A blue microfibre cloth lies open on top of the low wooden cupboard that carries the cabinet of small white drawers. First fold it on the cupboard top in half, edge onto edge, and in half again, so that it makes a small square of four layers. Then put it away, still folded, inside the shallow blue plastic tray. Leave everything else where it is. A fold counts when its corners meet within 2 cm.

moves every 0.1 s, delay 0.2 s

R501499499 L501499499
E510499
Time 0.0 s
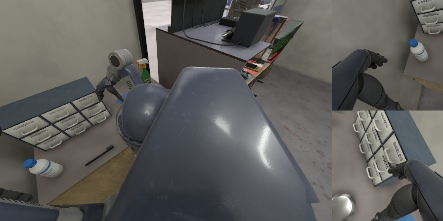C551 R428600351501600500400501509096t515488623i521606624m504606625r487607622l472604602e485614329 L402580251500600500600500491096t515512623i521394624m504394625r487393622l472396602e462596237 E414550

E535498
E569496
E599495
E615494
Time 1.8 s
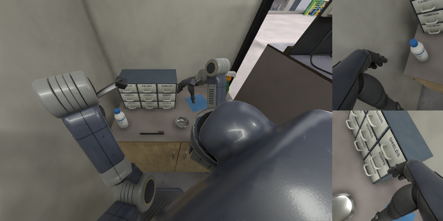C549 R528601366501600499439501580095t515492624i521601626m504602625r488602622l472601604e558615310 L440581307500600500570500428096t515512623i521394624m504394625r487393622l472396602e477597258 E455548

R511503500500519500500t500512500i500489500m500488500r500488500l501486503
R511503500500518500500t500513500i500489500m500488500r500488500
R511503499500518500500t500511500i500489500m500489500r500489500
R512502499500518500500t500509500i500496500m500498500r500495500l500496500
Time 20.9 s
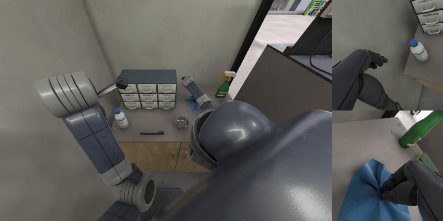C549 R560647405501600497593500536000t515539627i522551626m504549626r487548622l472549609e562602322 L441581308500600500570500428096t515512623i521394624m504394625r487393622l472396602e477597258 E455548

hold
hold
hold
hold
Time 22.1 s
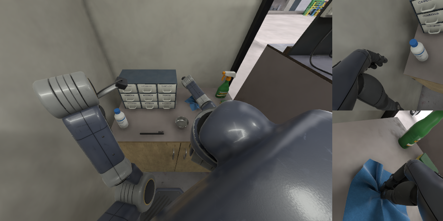C549 R560647405501600497593500536000t515542625i522552626m504550626r487551623l471552610e561602322 L440581307500600500570500428096t515512623i521394624m504394625r487393622l472396602e477597258 E455548

Rt500480499i499523497m500517498r501510499l502510499
Ri499515497m501512498r500508499l502505499
Ri499510498m500507499
Ri500499501m500502500
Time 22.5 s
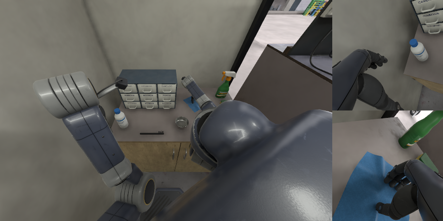C549 R560647405501600497593500536048t515515624i521578625m504577625r487574622l471579610e561602322 L440581307500600500570500428096t515512623i521394624m504394625r487393622l472396602e477597258 E455548

Rt499502500i501497502m500502501r500499500l500499500
Rt500509500i501493502m500499501
Rt500517498i500491500m500497500
Rt502523496i500488500m500494500
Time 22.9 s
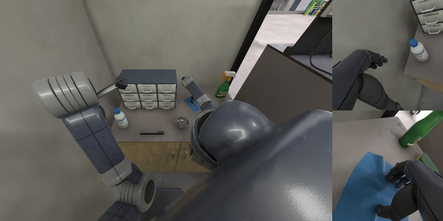C549 R560647405501600497593500536055t515514624i520585624m504584625r487580622l473582609e561602322 L440581307500600500570500428096t515512623i521394624m504394625r487393622l472396602e477597258 E455548

Rt501516496m500494499r500498500l500498500
Rt500506499m500495500r500496500l500495500
R499501498t499498501m500496500r500494500l500494500
Rt499494503r500495500l500495500
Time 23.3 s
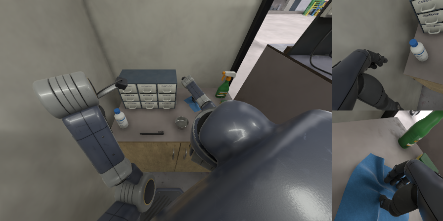C549 R560647405501600497593500536027t516535621i521575625m504579625r487578622l473580609e561602322 L440581307500600500570500428096t515512623i521394624m504394625r487393622l472396602e477597258 E455548

Ri500499500r500496500l500496500
Rt500496501r500497500l500497500
hold
Rt500498500
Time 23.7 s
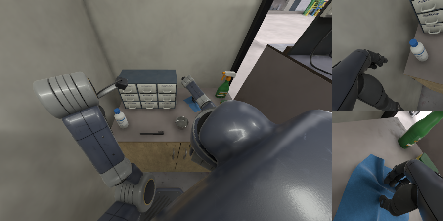C549 R560647405502600497593499536029t515531623i521574625m504575625r487571622l472573609e561602322 L440581307500600500570500428096t515512623i521394624m504394625r487393622l472396602e477597258 E455548

Rt500498501r500499500l500499500
Rt500498501
hold
Rt500498500
Ri500500501
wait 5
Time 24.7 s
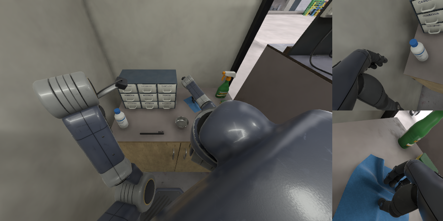C549 R560647405502600498593499536033t515527624i521574626m504575625r487569622l472571609e561602322 L440581307500600500570500428096t515512623i521394624m504394625r487393622l472396602e477597258 E455548

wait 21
R501494500500500501500
R502487502501499502500
R504479504501497502500t500492501i500501500m500500501r500506500l500506500
R504475504501496501500t500488501i500505500m500505501r500511500l500510500
R502482502t500489500i500505499
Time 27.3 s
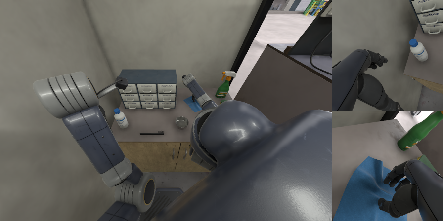C549 R561642406500600498593501537034t515525624i521574626m504575625r487570622l472572609e563600322 L440581307500600500570500428096t515512623i521394624m504394625r487393622l472396602e477597257 E455548

Rr500505500
Rm500501500
R500499499l500501500
R499500498
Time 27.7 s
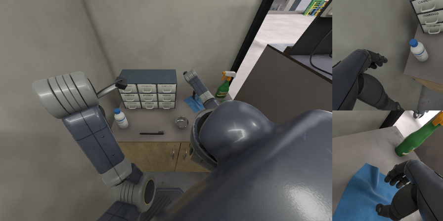C549 R561638407499600499592501539049t515515624i521579625m504579626r487580622l472581609e563599323 L440581307500600500570500428096t515512623i521394624m504394625r487393622l472396602e477597257 E455548

R496509495500498499500
R493519492500496499500
R495520494
R499515497
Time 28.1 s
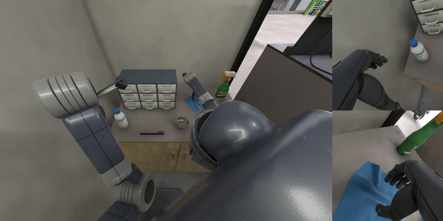C549 R560643405500600499591500542050t515515624i521579625m504579626r487580622l472582609e563602321 L440581307500600500570500428096t515512623i521394624m504394625r487393622l472396602e477597257 E455548

R500508498e501500499
hold
hold
R500499499
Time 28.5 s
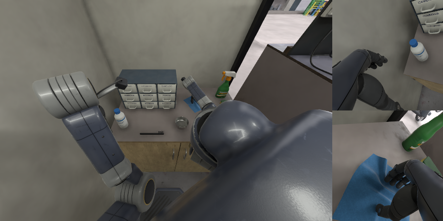C549 R559647405501600499590500543050t515514624i521579625m504579625r487580622l472582609e563603320 L440581307500600500570500428096t515512623i521394624m504394625r487393622l472396602e477597257 E455548

R500500499
Rt500496500i500504500m500504499r500504500l500504500
Rt500490500i500510500m500512499r500510500l500510499
Rm500513499
R500500499i500507500m500511500
Ri500504500m500502500
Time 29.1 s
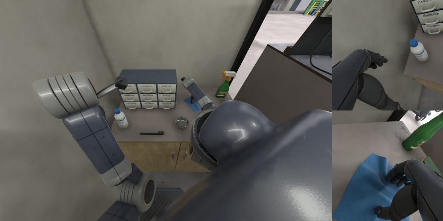C549 R559647405500600499591500542062t515509624i521585625m504586625r487586622l472590609e563603320 L440581307500600500570500428096t515512623i521394624m504394625r487393622l472396602e477597257 E455548

R500500498m500498501
R500501498i501502500m500497501
Rm500497501
Ri500499500m500497501
Rm500497501
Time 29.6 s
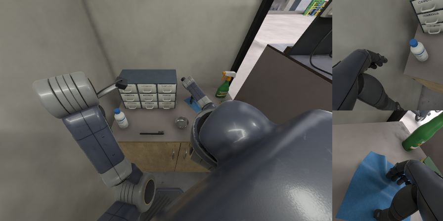C549 R559647405501600499591499543071t515504624i521590625m504591625r487589622l472592608e563603320 L440581307500600500570500428096t515512623i521394624m504394625r487393622l472396602e477597258 E455548

hold
Rm500497500
hold
R500499499500500500500m500497500
R501496499500499500500
R502494499499497501500t500505500i500495500m500495500r500496500l500496501
R505493500500495500500t500513500i500487500m500489500r500488500l500488501
R507494501500493499500t500513500i500487500m500488500l500487501
R504497501500495499500t500512500i500488500m500488500r500488500l500489500
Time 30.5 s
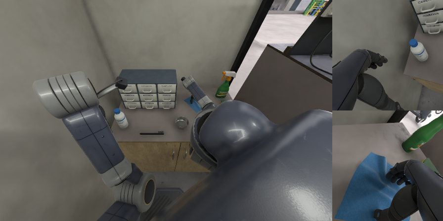C549 R560646405501600498589500545065t515507624i521587625m504585625r487587622l472589609e564602319 L440581307500600500570500428096t515512623i521394624m504394625r487393622l472396602e477597257 E455548

R501499500t500503500i500495500m500495500r500495500l500497500
R500504499t500502500i500496500m500497500r500495500l500497500
R500508498t500502500l500498500
R500506498t500505500i500497500m500498500
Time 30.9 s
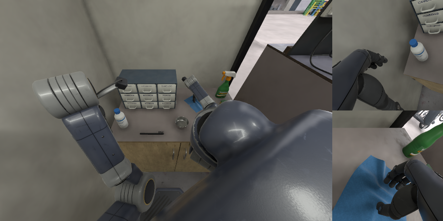C549 R562645406502600498586499550039t515519624i521574625m504573625r487575622l472577610e565602319 L440581307500600500570500428096t515512623i521394624m504394625r487393622l472396602e477597257 E455548

Rt501520496i500490498m500494498r500494500l500493500
Rt503532490i500483496m500490497r500494500
R500501499t502523493i500487497r500493500l501493500
Rt501505499i500495500m500495500r500494500l501494500
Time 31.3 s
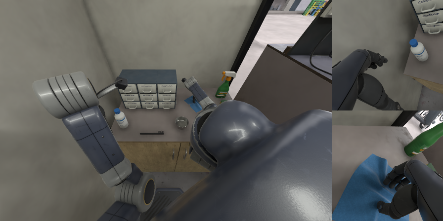C549 R562647406502600498586499550023t515530623i521566624m504569624r487570622l472572610e565603318 L440581307500600500570500428096t515512623i521394624m504394625r487393622l472396602e477597258 E455548

Rt499493504i500501501r500494500l500494500
Rt499489505i500503502m500499502r500495500l500495500
R500500499i500502501m500499501r500495500l500495500
R500501499t499494502i500502501
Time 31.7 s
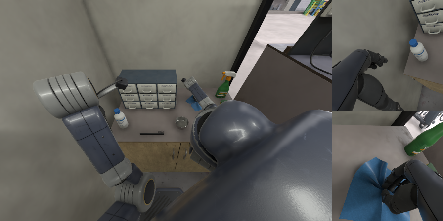C549 R562648406502600498586499550003t517542620i521558623m504562623r487563622l473565610e564603318 L440581307500600500570500428096t515512623i521394624m504394625r487393622l472396602e477597257 E455548

R500502499t499496501m500499501r500497500l500497499
Rt500499501i500500501
R500503498t501507498i500496499m500497499l500499500
R500503498t502518493i500490497m500494498r500499500
Rt502519493i499490497m500493498r500498500l500498500
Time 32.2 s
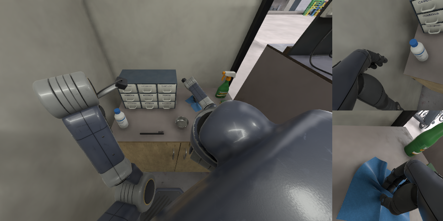C549 R562647406503600499586498550010t516535623i521559624m504560625r487557622l472559609e564603319 L440581307500600500570500428096t515512623i521394624m504394625r487393622l472396602e477597258 E455548

Rt501510496i500494498m500496499
Rt500507498i500495499m500499500r500498500l500498500
Rt500504499i500496500r500498500l500498500
Rt500500501i500498500m500500501
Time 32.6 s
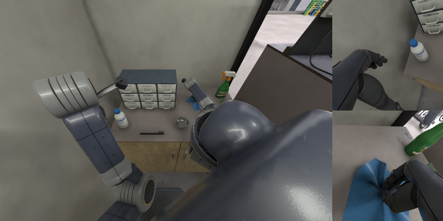C549 R562648406503600499586498550000t516542621i521555623m504555623r487555622l472557609e564603319 L440581307500600500570500428096t515512623i521394624m504394625r487393622l472396602e477597258 E455548

Rt500499501i500499500r500498500l500498500
R500499499
R499495498499501502500t500503499i500498500m500499500r500498500l500498500
R499491498498503504500t500504499i500497500m500498500
R498487498498506505500
R497485497499508505500t500505499i499497499r500499500
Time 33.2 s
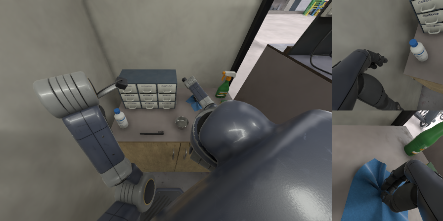C549 R561647406500600498587501549000t516541622i521555624m504555624r487552622l472554609e564603318 L440581307500600500570500428096t515512623i521394624m504394625r487393622l472396602e477597257 E455548

R495485497499510505500i499496499m500498500r500498500l500499500
R495487497499511505500
R497492498499507503500t501505498l500498500
Rt501506498i500495498m500498499r500499500
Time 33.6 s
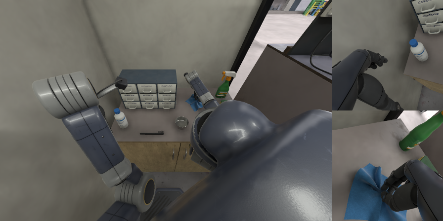C549 R559640405491600496593510535000t515541623i521554625m504553625r487550622l472553609e563600323 L440581307500600500570500428096t515512623i521394624m504394625r487393622l472396602e477597257 E455548

hold
R500499498
hold
hold
hold
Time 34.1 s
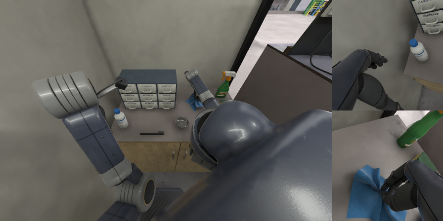C549 R559640405490599496594511533000t516541623i521554625m504552624r487549622l472551609e562599323 L440581307500600500570500428096t515512623i521394624m504394625r487393622l472396602e477597257 E455548

R494490498499503504500
R489481497498506508500
R487478497498507509500
R487481496498507508500
R492487497499504505500
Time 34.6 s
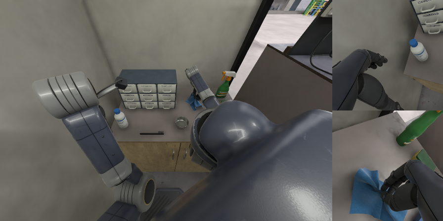C549 R556636404484599495594517529000t516541623i521554625m504552624r487549622l472551609e561598325 L440581307500600500570500428096t515512623i521394624m504394625r487393622l472396602e477597257 E455548

hold
hold
hold
hold
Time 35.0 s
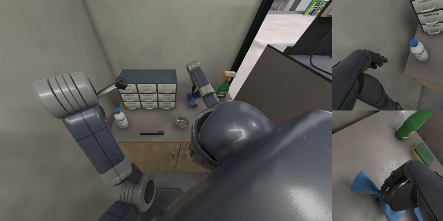C549 R552631404476597495594524522000t516541623i521554625m504552624r487549622l472551609e560596327 L440581307500600500570500428096t515512623i521394624m504394625r487393622l472396602e477597257 E455548

hold
hold
hold
hold
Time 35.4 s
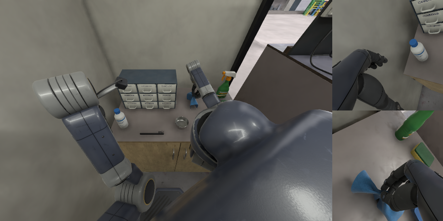C549 R552631404476597495594524522000t516541623i521554625m504552624r487549622l472551609e560596327 L440581307500600500570500428096t515512623i521394624m504394625r487393622l472396602e477597257 E455548

hold
hold
hold
hold
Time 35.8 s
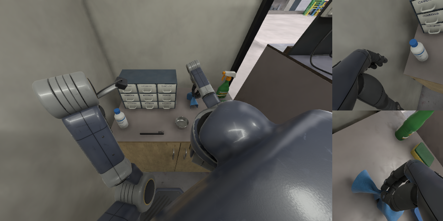C549 R552631404476597495594524522000t516541623i521554625m504552624r487549622l472551609e560596327 L440581307500600500570500428096t515512623i521394624m504394625r487393622l472396602e477597257 E455548

hold
R515502498500503501500
R529504498500507502500e510496496
R535507498500508501500e511495496
R536508498500507500500
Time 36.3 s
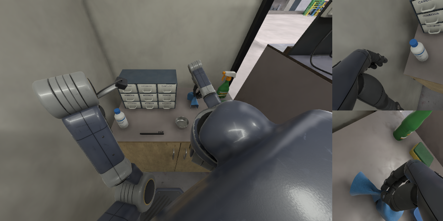C549 R559632404474597496595526518000t516541623i521554625m504552624r487549622l472551609e563596326 L440581307500600500570500428096t515512623i521394624m504394625r487393622l472396602e477597257 E455548

R534510497500506500500
R533511497500506500500
R533513498500506501500
R532513498501505501500
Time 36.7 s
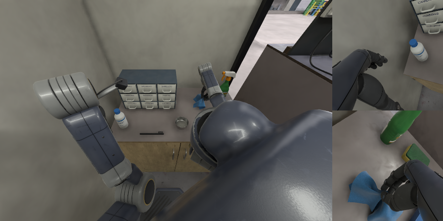C549 R572636403474596497596526509000t516541623i521554625m504552624r487549622l472551609e565595324 L440581307500600500570500428096t515512623i521394624m504394625r487393622l472396602e477597257 E455548

R529512498501503501500
R526512498500502500500
R522511498
R519509498501501499500
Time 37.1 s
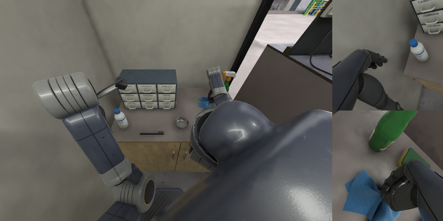C549 R587643403472596499596528503000t516541623i521554625m504552624r487549622l472551609e568594323 L440581307500600500570500428096t515512623i521394624m504394625r487393622l472396602e477597257 E455548

R512505498501501500500
hold
hold
hold
